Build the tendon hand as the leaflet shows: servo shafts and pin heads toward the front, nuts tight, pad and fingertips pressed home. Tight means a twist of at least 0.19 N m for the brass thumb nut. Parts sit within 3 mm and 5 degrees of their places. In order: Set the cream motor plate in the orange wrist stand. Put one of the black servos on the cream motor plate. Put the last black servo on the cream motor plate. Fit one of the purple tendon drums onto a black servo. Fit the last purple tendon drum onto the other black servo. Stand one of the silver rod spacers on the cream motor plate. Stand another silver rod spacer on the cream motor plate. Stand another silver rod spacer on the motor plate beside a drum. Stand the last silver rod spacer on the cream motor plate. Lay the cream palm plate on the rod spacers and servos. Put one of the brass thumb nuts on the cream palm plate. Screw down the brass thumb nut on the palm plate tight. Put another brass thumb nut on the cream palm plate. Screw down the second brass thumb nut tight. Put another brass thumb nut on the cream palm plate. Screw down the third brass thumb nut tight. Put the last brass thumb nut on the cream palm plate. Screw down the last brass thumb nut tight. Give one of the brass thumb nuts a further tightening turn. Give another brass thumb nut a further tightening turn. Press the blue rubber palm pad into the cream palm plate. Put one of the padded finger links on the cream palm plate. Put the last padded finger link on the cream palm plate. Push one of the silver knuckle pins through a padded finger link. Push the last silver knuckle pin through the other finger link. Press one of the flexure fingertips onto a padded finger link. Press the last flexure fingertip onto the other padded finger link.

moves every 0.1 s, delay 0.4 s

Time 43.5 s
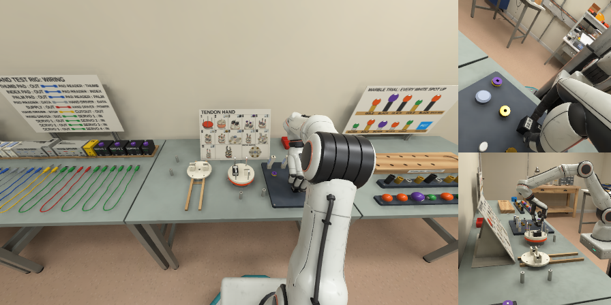C539 R579648368502600500514499401010t521543676i522587678m509562600r486558589l470556581e547552304

R500483498m500500496r500501496l500501497
R500488499m500500496r500501497l500501497
hold
Rm499502498r499502498l500501498
hold
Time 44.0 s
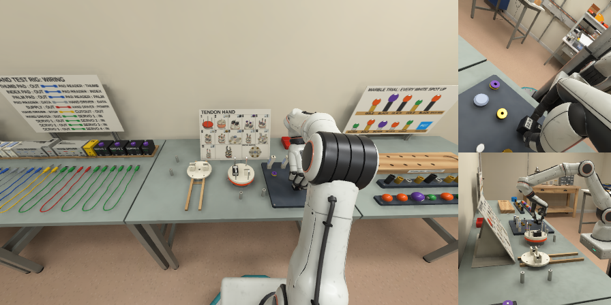C539 R579643368502600500514500401010t521544676i522588678m510562593r486558583l469558575e547551303

R498499500500499500500
R487498504500491500500
R475496509500482500500
R464494513500476500500
R460494515500472500500
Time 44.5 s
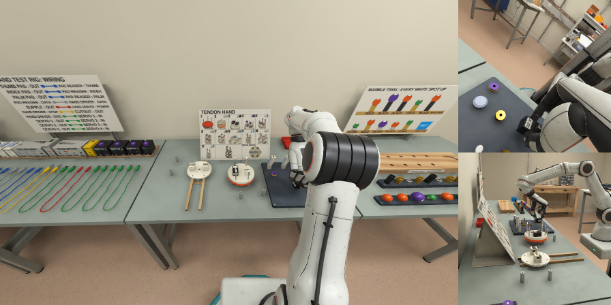C539 R579641368502600500514499401011t521544676i522588678m509564590r486560580l469560572e547551302

R457494515500469500500
R457494514501469500500
R456494514501469500500
R455494515500469500500
R454494516500468500500
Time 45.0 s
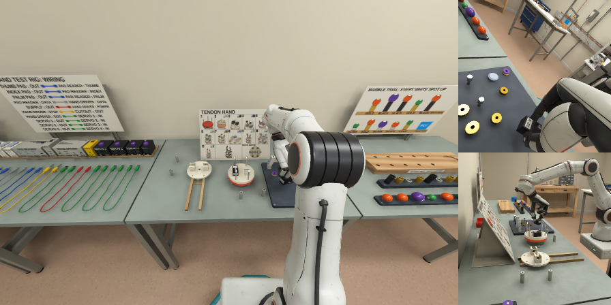C539 R562639375502600500552499415011t521544676i522588678m509564590r486561580l469560572e539549301

R455495515501469501500
R457495514501470501500
R461495513501472501500
R470499510501477501500
R478503507501483502500
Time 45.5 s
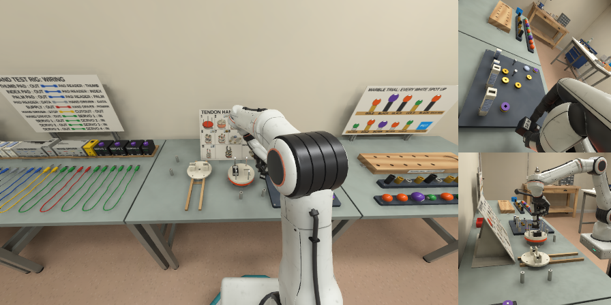C539 R537636383502600500591498459011t521544676i522588678m509564590r486561580l469560572e528547296

R489503503501491502500
hold
hold
hold
hold
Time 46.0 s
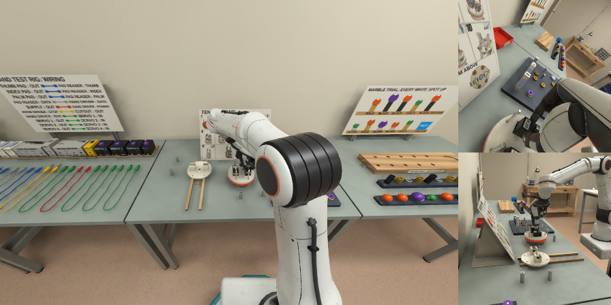C539 R520637389501600500600499501011t521544676i522588678m509564590r486561580l469560572e522546292

hold
R502499499
hold
R502499499
hold
hold
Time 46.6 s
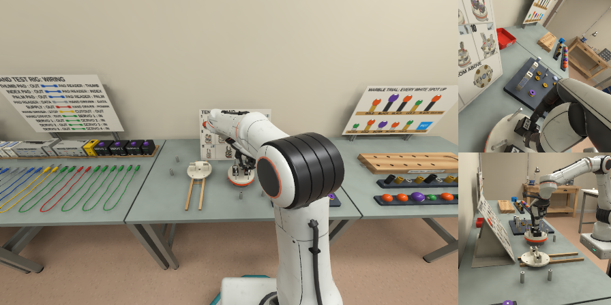C539 R520637389500600501600500502011t522544676i522588678m509564590r486561580l469560572e522545291

hold
R500499500500500498500
R499499500500500496500
R499499500
R501499501
hold
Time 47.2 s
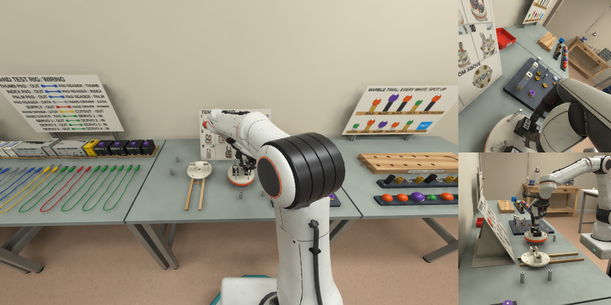C539 R521637389501600501600499502011t522544676i522588678m509564590r486561580l469560572e522545291

R500500500
R499500499
R498500498
R500500497
hold
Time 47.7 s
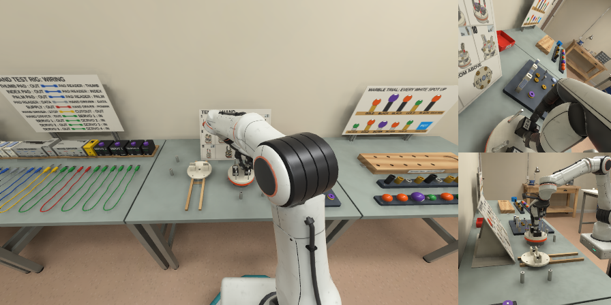C539 R520637390504600501600496502011t521544676i522588678m509564590r486561580l469560572e521546292

R502500498
R502500499
R501502500
R500504500
R500503500
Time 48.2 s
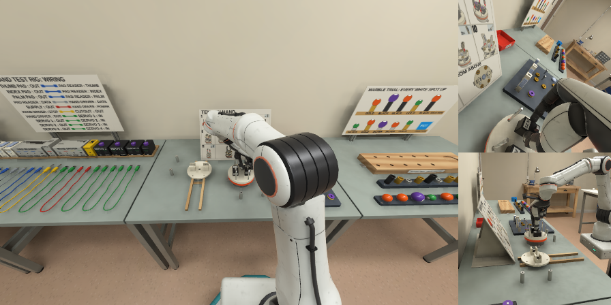C539 R520637389504600501600496502011t521544676i522588678m509564590r486561580l469560572e521546292

R500501499
hold
hold
Rt501508498i502491498
Rt500499500i500499500
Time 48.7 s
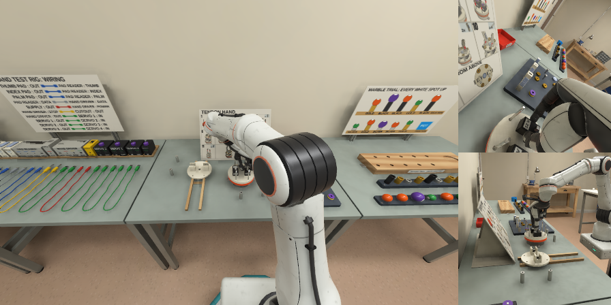C539 R520639389504600501600496502011t521544676i522588678m509564590r486561580l469560572e521546293

Ri500501500
Rt500498500i499501500
Rt500498500i499502500
Rt500497500i499502500
Ri500503499
Rt500499500
Ri500502500m500497505r500500504l501498505
Ri500501500m500499505r500498505l500498504
Rt500499500m500499511r500497510l501497508
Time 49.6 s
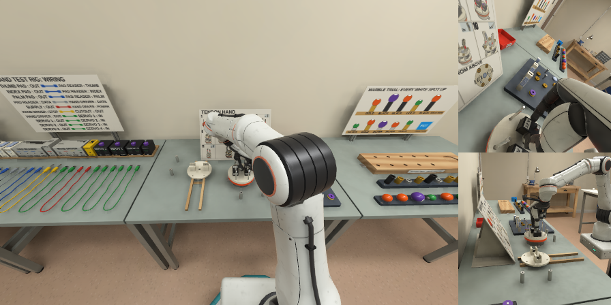C539 R520639389504600501600496502016t521540676i521592679m509564590r486561580l469560572e521546293

Rr500499506l500499503
Rm500500505r500500505l502497505
Rm500500503r500500503l501498504
Rm500500503r500499504
R501490499m500500503
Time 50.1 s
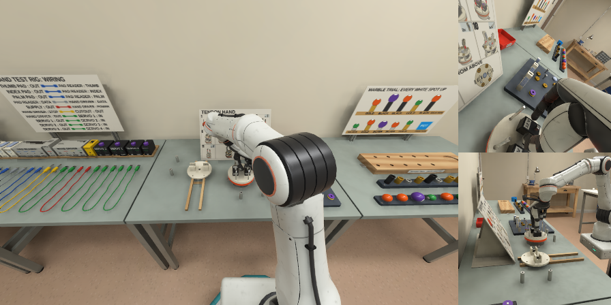C539 R520639389504600501600496502018t521539676i522595678m509562596r486558586l469557577e521546293

R501473499m500501503l500501502
R511470501500503500500t501498500i500501500r500500501
R529485503500508501500
R544503505500511501500t500498500
R551515505500512501500
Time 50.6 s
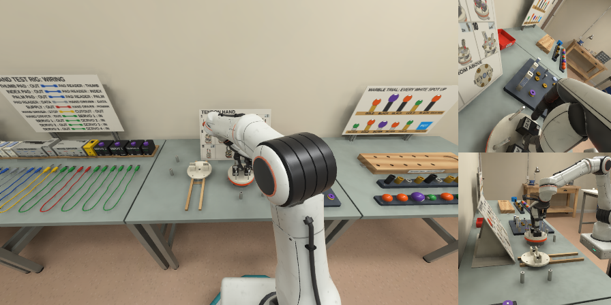C539 R520637389504600501600496501018t521539676i522595678m509561603r486557593l470554583e521546292

R552520505501512501500
R552523505501513501500
R547521503501512500500
R539517501501509500500
R525509500501506500500
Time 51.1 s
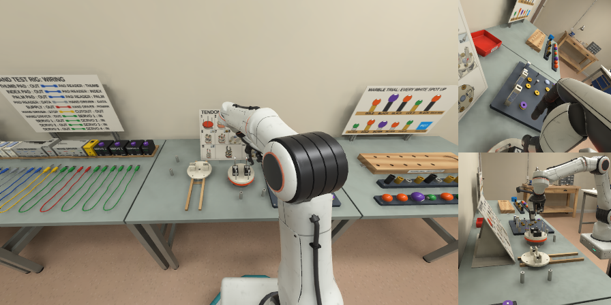C539 R536633391502600501599498487021t521537676i522596678m509562605r486557594l469555585e526546294

R511503499
hold
hold
hold
hold
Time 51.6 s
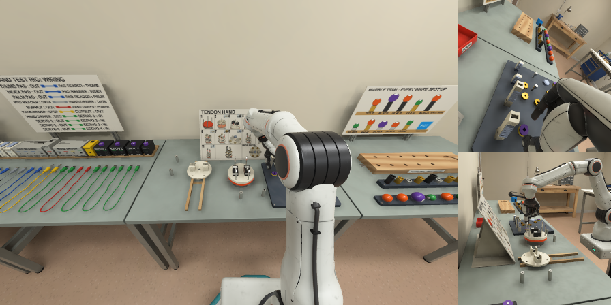C539 R558643393500600502595500468021t521536676i522596678m509562605r486557594l469555585e533549300

hold
R499499500
hold
R500499499
hold
hold
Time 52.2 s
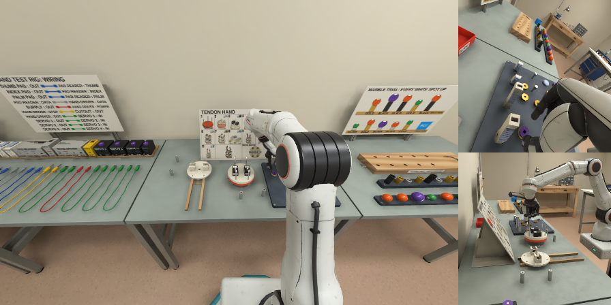C539 R558643393501600502595500468021t521536676i522596678m509562605r486557594l469555585e533549300

R499508499500504500500
R497517499500507500500
R498520499
R500516498
R500508498
hold
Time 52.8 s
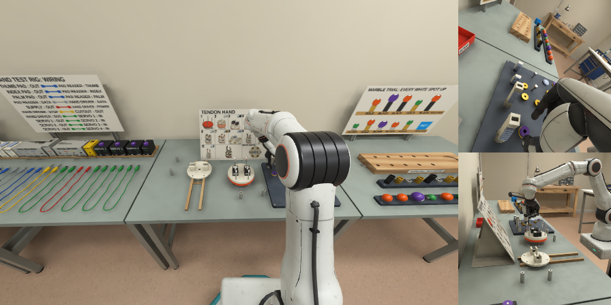C539 R558644393501600502594500466021t521536676i522596678m509562605r486557594l469555585e532550301

hold
R501500499t500502500i499498500
Rt500504500i500495500
hold
Rt500504500i500494500
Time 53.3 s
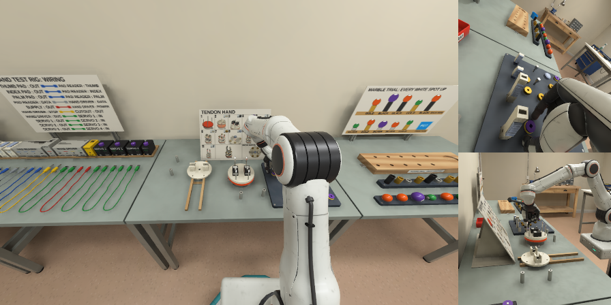C539 R557651393501600502593499463021t521537676i522596678m509562605r486557594l469555585e532552304

Rt500503500i500495500
Rt500503501i500494500
Rt500503501i501494500
Rt500504500i501493500
Rt500502499i501497499
Rt500506498i501493498m500500499r500500498l501500498
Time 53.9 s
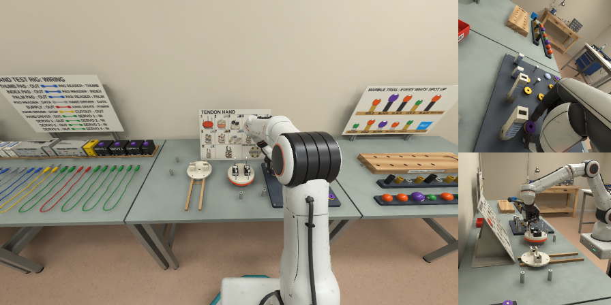C539 R557651393502600502593499463013t522542676i521591678m509562605r486557594l469555585e532552304

R500500499t501511497i502489496m500499495r500500496l501501496
R500494499t501514497i502487496r500500496
R501487499m500500495r500500496l501501496
R501482500t501510498i501491498m500500495r500500496l501501496
R501482500t500506498i500494498r500500496
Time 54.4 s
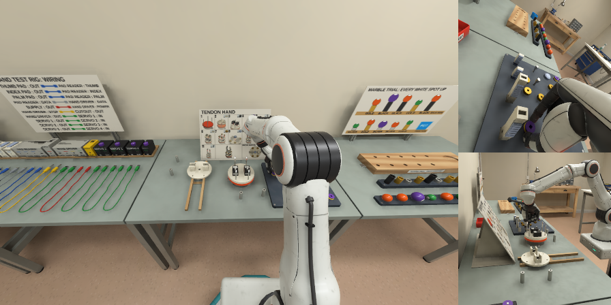C539 R557651393502600502593499463010t522543677i522587679m509562605r486557594l470555585e532552304

R500489500m500500496r500501496l500501497
R500496499t501506498m500500496r500501496l500501497
Rt501508498
Rt501507499i501494499m500501497r499502498
R499497499
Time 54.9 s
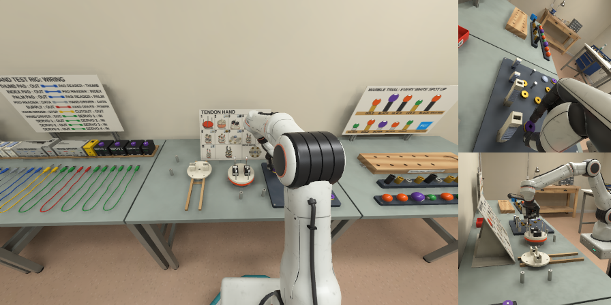C539 R558645393501600502593500463009t522544677i522586679m509562597r486557587l470557578e532550302

R493485498500495500500
R483473497500490500500
R468472494500486500500t501507498i501493498
R456480492499484500500t501508498i501491497r500501499l500500499
R450485491500484499500t501509498i501490497m500500498r500501498l500501498
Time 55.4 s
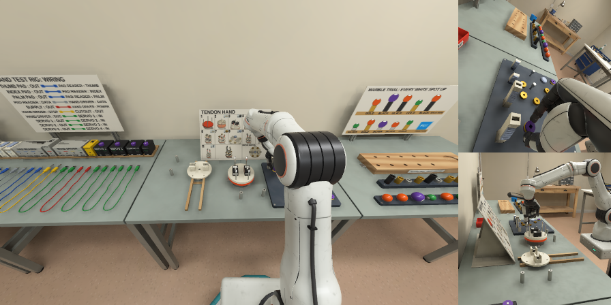C539 R557644393501600502593500463010t522544677i522587679m510563592r486559583l470558575e532550302

R449487491500484500500t501511497i501489497r500501497
R447486492500484501500t502512497i502489497r500501498
R446486492499484501500t502514496i502487496m500501499l500500499
R447487491499484500500
R452491490500484501500
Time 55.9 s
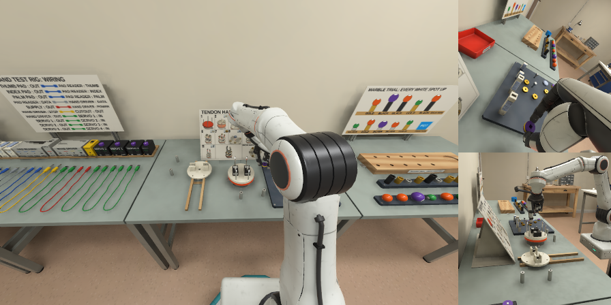C539 R539632390502600502599498487009t522544677i522586678m510563592r486560582l469558574e527545292

R467503492500487501500t501512497
R482515495500490501500
R494514498
R499504499
hold
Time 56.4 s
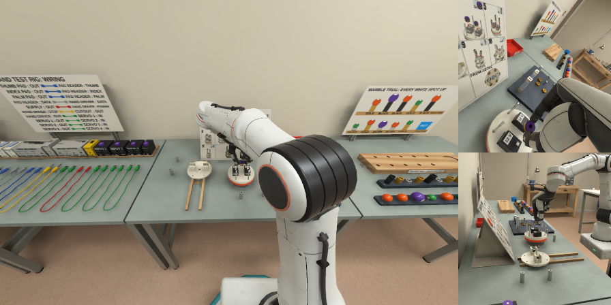C539 R508626386502600502598498521009t522545676i522586678m510564590r486561580l468559572e521543284

R502499499500500501500t500509498i501491498m499500499r500501499
R502500500t500506499i501494499m499500500
R502503501500499501500i501494498m500499501r500499501l501500501
R502506501501498500500m500499502
R503505500m500499502r500499502l501499502
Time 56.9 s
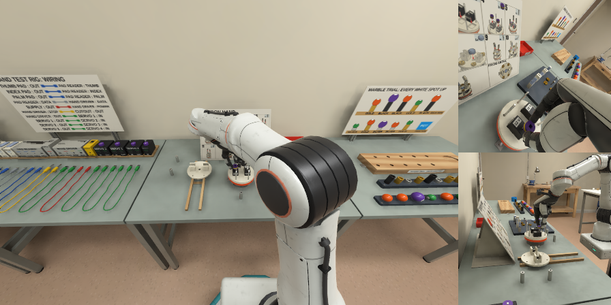C539 R505630385502600501596498527009t522544677i522586678m510564590r486561580l468559572e521542283

R502501500
R501499500
R500499500
R499499500
R499499499
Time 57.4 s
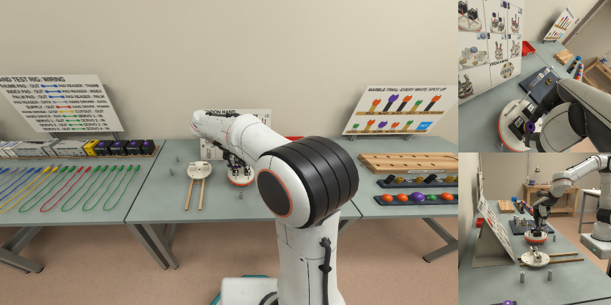C539 R506632385501600502596498529010t522544677i522586678m509563591r486560581l469559573e521542283

R500499498
R502499497
R503499498
R503500499
R501505500
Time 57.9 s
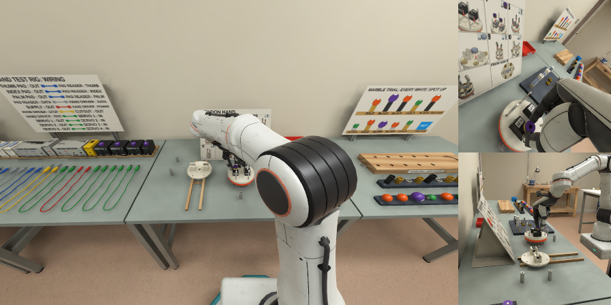C539 R505632386501600502596498529010t522544677i522586678m509563591r486560582l469558574e521543284

R500509501
R500507501
hold
R501499499
Rt502507498m500500501
